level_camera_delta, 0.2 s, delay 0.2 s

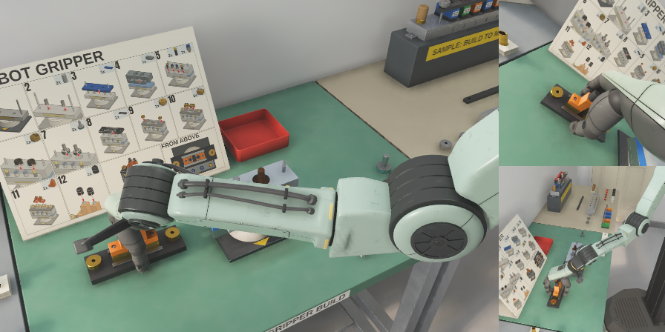R -204 655 532, 0 100 0, -47 0 88, 49, tips 20 21 149, 30 90 150, 8 90 150, -14 51 67. Camera 1524, 0 66 75, 100 1 0

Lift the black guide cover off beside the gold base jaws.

R501504500500500500502t500499500i500501500m500501500r500500501
